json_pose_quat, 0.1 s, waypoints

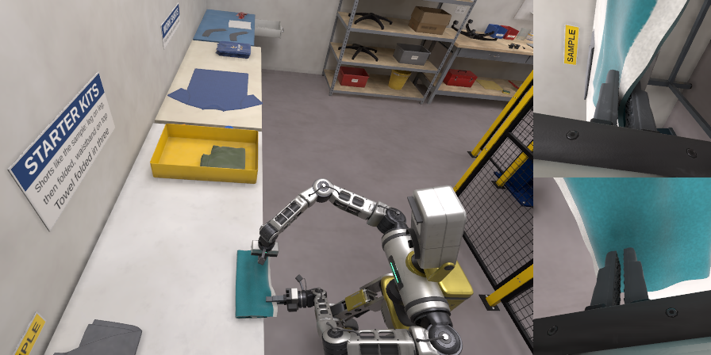R 545 -192 852, 6 0 -100, 100 -1 6, 6. L 512 -34 810, 98 -2 -19, -19 -1 -98, 9. Base. Camera 663 496 2010, -9 -72 -68, -99 3 11
{"right": {"position": [0.545, -0.192, 0.852], "rotation": [0.021, 0.709, 0.705, 0.019], "gripper": 0.006}, "left": {"position": [0.512, -0.034, 0.810], "rotation": [0.443, -0.544, 0.548, -0.456], "gripper": 0.009}, "base": [0.000, 0.000, 0.000]}

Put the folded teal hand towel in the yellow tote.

{"right": {"position": [0.538, -0.192, 0.863], "rotation": [0.039, 0.711, 0.702, 0.034], "gripper": 0.015}, "left": {"position": [0.512, -0.033, 0.809], "rotation": [0.444, -0.543, 0.548, -0.455], "gripper": 0.005}}
